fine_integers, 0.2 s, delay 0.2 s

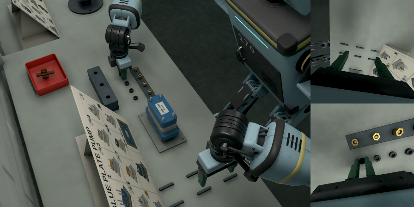R 508 -281 13, 0 0 -100, -1 100 0, 17. L 473 324 198, 0 0 -100, 100 1 0, 78. Base. Camera 775 598 992, -26 -55 -79, -90 44 -1
50837,-28064,1259,-195,31407,-12,1710,47300,32388,19781,-22067,-22309,-4,7796,0,0,0

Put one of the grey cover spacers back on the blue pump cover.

50768,-27988,3259,-192,31396,-16,23,47299,32390,19783,-22066,-22310,-3,7796,4,1,0
